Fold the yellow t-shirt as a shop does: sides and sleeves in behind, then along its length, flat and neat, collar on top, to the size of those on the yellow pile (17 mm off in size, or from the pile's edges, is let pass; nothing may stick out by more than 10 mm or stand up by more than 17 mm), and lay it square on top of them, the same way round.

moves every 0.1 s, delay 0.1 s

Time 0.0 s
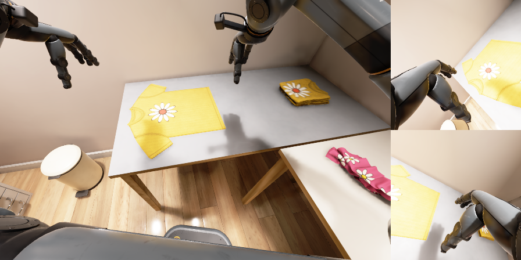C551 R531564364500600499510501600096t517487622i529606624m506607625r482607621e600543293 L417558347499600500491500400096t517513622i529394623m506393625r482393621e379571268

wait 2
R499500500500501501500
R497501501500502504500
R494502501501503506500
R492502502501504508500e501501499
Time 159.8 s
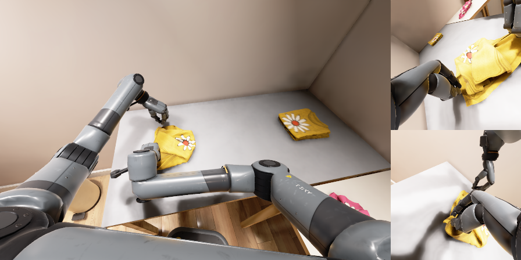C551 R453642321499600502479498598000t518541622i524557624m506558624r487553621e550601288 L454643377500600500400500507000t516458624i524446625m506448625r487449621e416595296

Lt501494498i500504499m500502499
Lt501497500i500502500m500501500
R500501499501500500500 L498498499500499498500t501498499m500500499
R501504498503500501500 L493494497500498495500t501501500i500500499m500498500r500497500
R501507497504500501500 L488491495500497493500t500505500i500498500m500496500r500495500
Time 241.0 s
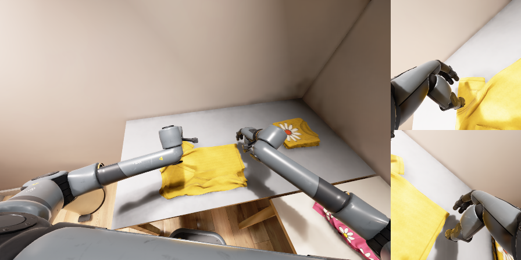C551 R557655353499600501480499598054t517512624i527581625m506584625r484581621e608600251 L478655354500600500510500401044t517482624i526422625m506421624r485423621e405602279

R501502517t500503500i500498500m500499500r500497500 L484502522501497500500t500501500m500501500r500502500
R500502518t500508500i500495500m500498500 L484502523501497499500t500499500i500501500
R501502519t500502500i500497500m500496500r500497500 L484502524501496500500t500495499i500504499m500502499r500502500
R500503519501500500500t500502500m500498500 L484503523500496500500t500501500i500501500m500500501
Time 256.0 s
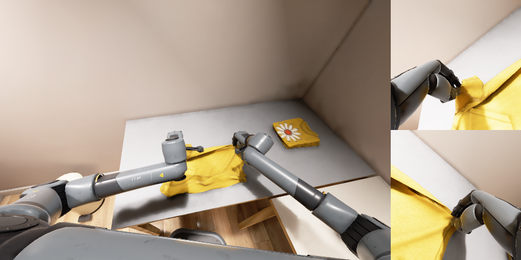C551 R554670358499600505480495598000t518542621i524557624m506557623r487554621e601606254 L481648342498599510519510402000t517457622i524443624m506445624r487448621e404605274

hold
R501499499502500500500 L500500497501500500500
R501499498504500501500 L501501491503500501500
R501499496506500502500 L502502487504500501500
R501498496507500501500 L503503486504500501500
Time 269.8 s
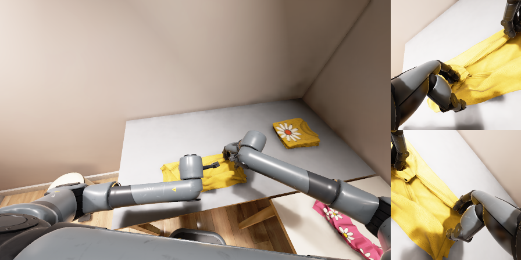C551 R542665332512596474459529587051t517513623i527580625m506581625r484581621e609594260 L497665309513595471538468413057t516490624i527417625m506416624r484417621e413611274

R504503491 L505501490e502501501
R505503491 L505501490
R504504491 L505501490
R504503492 L505502489
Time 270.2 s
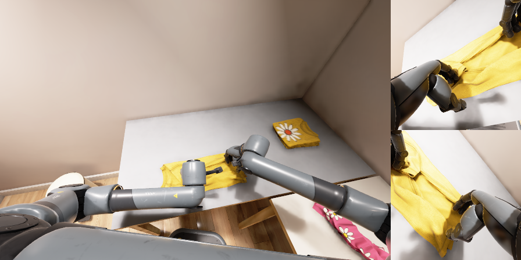C551 R544666328512596474459529587051t517513623i527580625m506581625r484581621e611593257 L499665305513595470537468413057t516490624i527417625m506416624r484417621e414611274

R504504492 L505503488
R504503492 L505503489
R503502493 L504502491
R502498495 L504499492
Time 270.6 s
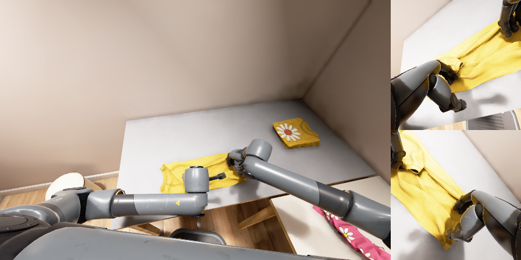C551 R546667324512596473459529587051t517513623i527580625m506581625r484581621e613593254 L501666300513595470537468413057t516490624i527417625m506416624r484417621e416613272

R502495495 L504496493
R502491495 L503492494
R501487496 L502489494
R501483497 L502486495
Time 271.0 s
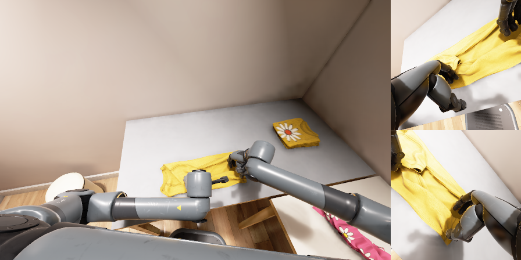C551 R547665322512596474459529587051t517513623i527580625m506581625r484581621e614592252 L503664297513595470537468413057t516490624i527417625m506416624r484417621e417614271

R501481498 L502485496
R501487499 L501489498
hold
hold
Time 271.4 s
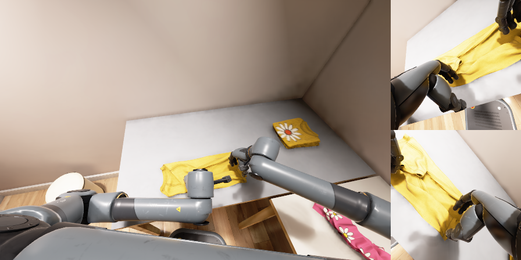C551 R548659321512596474459529587051t517513623i527580625m506581625r484581621e617588252 L504659295513595471538468413057t517490624i527417625m506416624r484417621e418614271

hold
R502500515500502500500e497498512 L498498505501504501500i500501500
R504500530500504500500t500501500r500499500e493501520 L496496509502507501500t500498500r500501500
R505500536500504500500i500499500m500499500 L496496512503507500500t500499500m500501500
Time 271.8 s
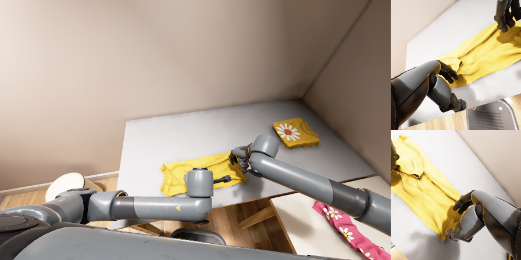C551 R548658326512596473461529587051t517513623i527580625m506581625r484581621e616588254 L503658297511595471534469411057t516490624i527417625m506416624r484417621e417614272

R504500533500504500500i500500501m500499500 L496496512503507500500m500500501e492491510
R505499530500504500500t500505500i500498500 L496496511502507500500t500496500i500503500m500501500
R505499526500504500500t500500501i500499500r500499500 L496496510502507500500t500499500i500502500m500502500r500501500
R504500524500504500500t500500501m500499500 L496496511503508501500t500496500i500502500
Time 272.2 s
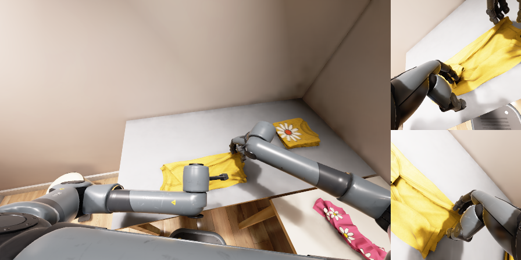C551 R550659339510595472466530589047t517516623i527579625m506580625r484580621e612589262 L501656301508596473525472407053t517488624i527419625m506417625r484418621e414610276

R504500522501503499500t500499500i500499500 L496495511503508501500t500501500m500501500
R503500518501502500500 L496496511502508500500t500501500m500501500
R503500514500502500500 L497497510502507500500t501500500r500501500
R503499510 L497496510503507500500t500499500m500501500
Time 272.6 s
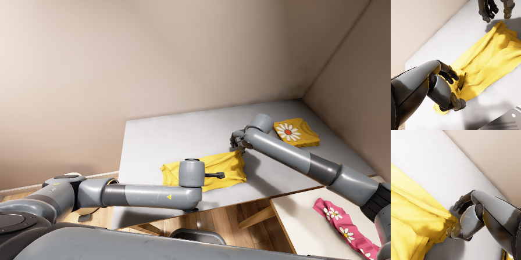C551 R551659348509595471470530591047t517515624i526578625m506579625r485579621e608590267 L499655306504597476514476404052t517487624i527420625m506419625r484418621e411607278

R503500506501501500500 L497496510503508500500t500500499r500502500
R502505502 L497497510502508500500t500499500i500501500m500501500
R502510500 L497497510502508500500
R502515500 L498497510502508500500t500495500i500503500m500502500
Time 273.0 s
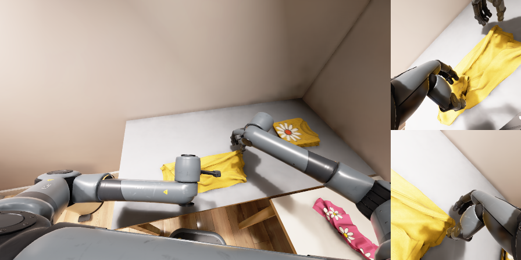C551 R553660350509596472471529591047t517515623i526578625m506579625r485579621e607590269 L498653311502598480502480402050t517487623i527420625m506420625r484420621e408603281

R501518500 L498498510502508500500t500499500i500501500m500501500e493489506
R501517499 L498499509502508500500m500501500
R501512499 L497499509502508500500t500501500m500501500r500501500
R503506496 L498499508502508500500
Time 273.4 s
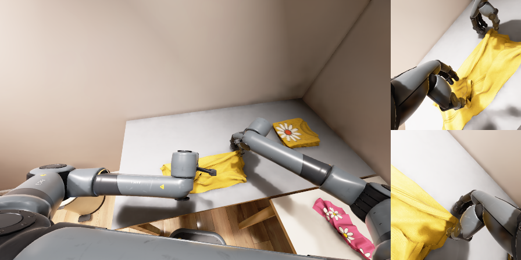C551 R553667350508596472471530591047t517515623i526578625m506579625r485579621e605593268 L497653315499598483490483402047t517485623i526421625m506421625r484420621e405600283

R504502493 L498499509502508500500i500501500
R504500489 L499499508502508500500
R504500487 L499499508502509500500r500501499
R504498487 L498500508502509500500t500499500m500501500
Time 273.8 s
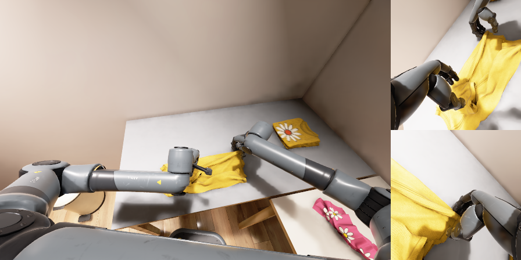C551 R555668347509596472471529591047t517515623i526578625m506579625r485579621e607593266 L496652319497599486478485404046t517485623i526422625m506422625r485421621e403596284

R503497487 L498500509502508500500t500500501r500501500
R503496488 L499500509502508499500t500496500i500503500m500501500
R502497488 L500499508502509499500t500499500i500501500r500501500
R502499488 L500499508501509499500
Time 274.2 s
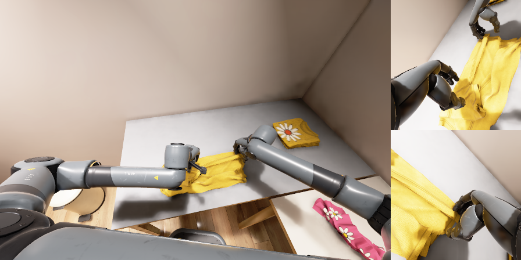C551 R556667341509596472471529591047t517515623i526578625m506579625r485579621e610592261 L496653323495599489465488407044t517483624i526423625m506423625r485422621e401593285

R503500488 L499500508501509499500m500501500r500501500
R502501488 L499500508502509499500e495490504
R502502489 L500499508502509499500t500499500i500501500
R502503490 L500499508501509499500
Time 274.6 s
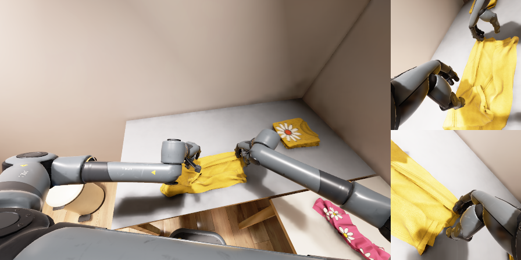C551 R557667336509596472471529591047t517515623i526578625m506579625r485579621e613591258 L495652326495600492453491412043t517483624i526423625m506423625r485423621e399589286

R502504491 L501500508501509499500r500501500
R501504493 L501500508501509499500m500501500
R501504495 L500500507501509499500i500501500
R501504497 L500499508501509499500
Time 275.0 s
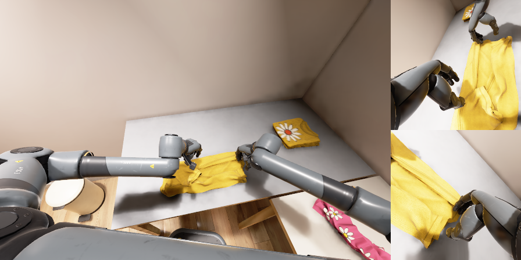C551 R558669333508596472471529591047t517515623i526578625m506579625r485579621e614591255 L496652330495600494441493420042t517483624i526424625m506424625r485424621e398586288

R500504498 L501499508501510498500t500499500r500501500
R500504499 L502500508501510498500
L502500507502510498500i500501500
R500501500 L502499507501509499500m500501500
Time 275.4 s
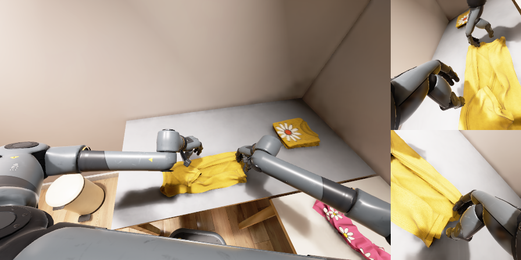C551 R558670332509596472471529591047t517515623i526578625m506579625r485579621e614592254 L496652333496600497430495429041t517482624i526425625m506424625r485425621e397583289

L501499507501509499500t500499500
R501499499 L501500508501510498500
R501496499501500500500 L502500507501510498500i500501500r500501500
R502492498502500500500 L503499507501510499500i500501500
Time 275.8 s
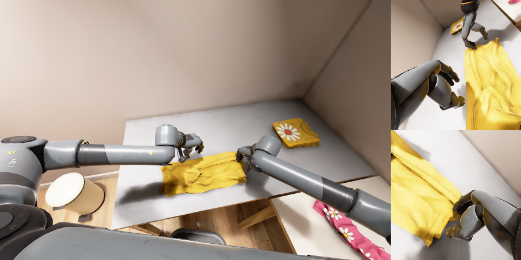C551 R558670332509596472471529591047t517515623i526578625m506579625r485579621e614592254 L497653336498600499420498440039t517481624i526426625m506425625r485425621e397580291

R504489497502500501500 L502499507501510499500i500500499e503487510
R505486496503500501500 L502499507501510498500i500499500
R506483496504500501500e510486491 L503499506500510498500t500499500i500501500
R507480495504500501500 L504500506500511498500i500500501m500501500
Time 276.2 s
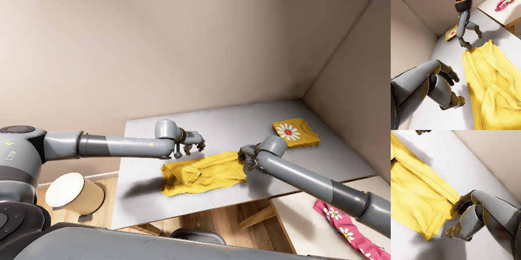C551 R560665331507597476471525592047t517515623i526578625m506579625r485579621e616589251 L498652339500600500412500453039t517481624i526426624m506425625r485426621e398575295

R507480495504500501500 L504499506501510499500
R504487496503500501500 L502499504501506499500
hold
hold
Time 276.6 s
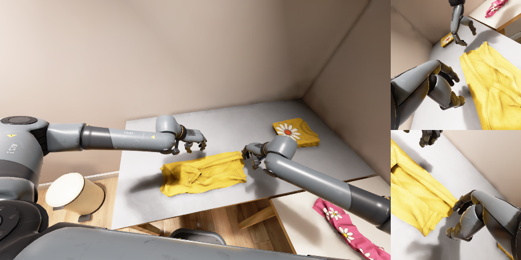C551 R562658329506598481471520594047t517515623i526578625m506579625r485579621e620584247 L499652341502600501407502464038t517480624i526426625m506426625r485426621e400571299

hold
hold
R501498498501494501500m500499500r500499500 L510501501500502501500
R501497495502488501500 L520500502499503501500
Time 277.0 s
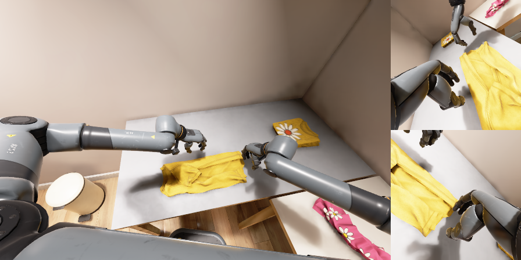C551 R562658329506598481470520593047t517515623i526578625m506579625r485579621e621584246 L500653341502600501407502464038t517480624i526426625m506426625r485426621e400571299

R501497493502486501500 L524499503499504500500
R501497493501486501500t500501500 L523500503500504500500
R500496494502486501500 L522500503500503500500
R499497494502487501500r500499500 L521500503500503500500
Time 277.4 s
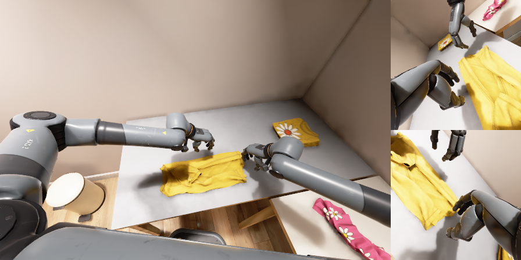C551 R562657327508599486451516585046t517515623i526578625m506578625r485578621e623578245 L509653343501600500405501470038t517480624i526426625m506426625r485426621e407572304

R499498494501487501500i500499500 L521500503500503500500
R499499495501486502500 L522500503501503500500
R499499495502486502500m500499500 L521500502501503500500
R499499495502486502500m500499500 L521500502500503500500
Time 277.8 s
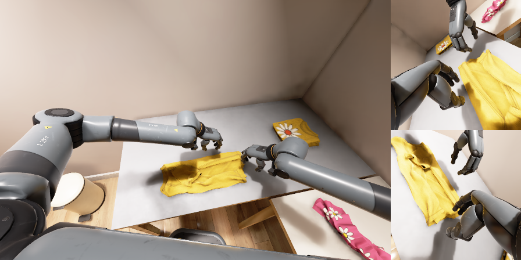C551 R562656325508599490434513574045t517516623i526577625m506578625r485578621e625574245 L519653344501600500403501474038t517480624i526426625m506426625r485426621e415573308

R498499495501486502500t500501500 L520500502
R498500496501486501500t500500501r500499500 L520500502500502500500e519498508
R497500497501486501500t500504500i500497500m500499500 L520500502e519499507
R495500497501485502500t500501500i500498500r500499500 L521502503
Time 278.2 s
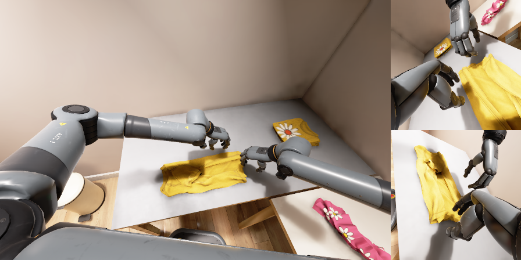C551 R561656323508600495420510559045t517516624i526577625m506577624r485577621e625570246 L528653345501600500403501477038t517480624i526426625m506426625r485426621e424573312

R494502496500484502500i500499500m500499500r500499500 L521504502500501500500
R492503495500483502500t500500499i500499500r500499500 L522505502
R491503496500482503500t500501500m500499500r500499500 L522507502501501500500
R489504495500482503500t500500501m500501500r500499500 L522509502501501500500
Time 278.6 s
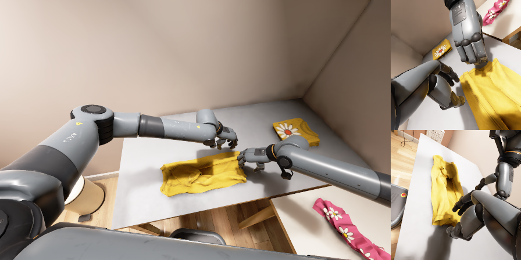C551 R558657321506600497407507537041t517518623i526575625m506576624r485576621e625569249 L537655346501600500402500478038t517480624i526426625m506426625r485426621e433575313

R489504496501482503500t500504500i500498500m500499500r500499500 L521510501500501500500
R489505495501482503500t500501500i500499500m500498500r500499500 L519510501
R489505496500484502500r500499500 L517511501
R489506496500486502500r500499500 L514511501501501499500
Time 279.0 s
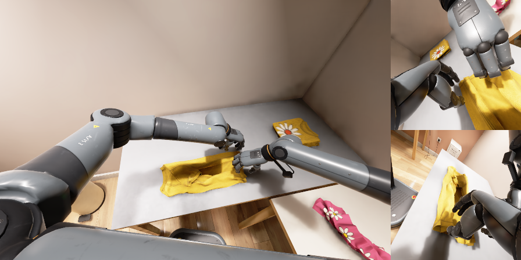C551 R553659319502600500401502511038t517520624i526574625m506575624r485575621e623572253 L546659347500600500402500480038t517480624i526426625m506426625r485426621e443578313

R490507497500488502500 L510511500
R491507498500490502500 L506511500
R493508498500493501500 L503511500
R495509498500495500500 L501511501
